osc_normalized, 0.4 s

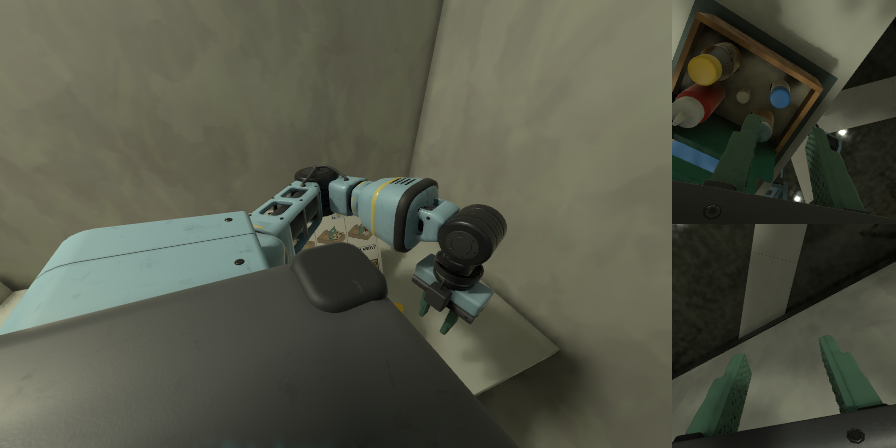R 271 -474 265, 8 -4 -100, 42 91 -1, 55. L 343 211 206, 0 0 -100, 17 -99 0, 36. Base. Head 62 35. Camera 53 78 609, 39 72 -57, 88 -47 0

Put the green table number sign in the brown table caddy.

[0.000, 0.000, 0.000, 0.000, 0.000, 0.000, 0.01, -0.002, 0.018, 0.174, 0.001, 0.000, 0.341, 0.34, 0.000, 0.000, 0.000, 0.000, 0.000]
